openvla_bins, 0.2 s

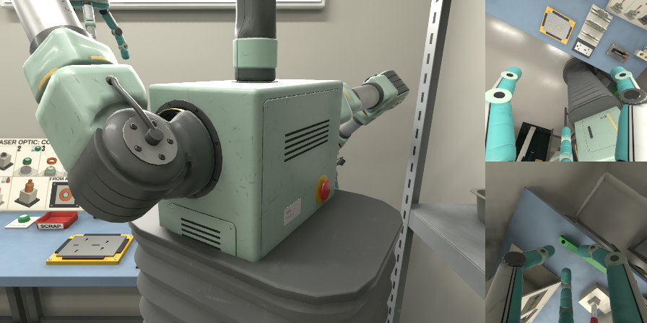R 306 122 1280, -3 81 59, 8 59 -81, 42, tips 0 -29 147, 25 15 147, -25 15 147. L -329 -239 714, 0 96 28, 57 -23 79, 142, tips 0 82 147, 71 -41 147, -71 -41 147. Base. Camera 554, 0 -96 -28

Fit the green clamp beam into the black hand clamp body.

128 129 128 128 128 128 76 128 128 128 128 128 128 128 128 128 128 128 128 128 128 128 255 128 128 128 128 128 128 128 128 128 128 128 128
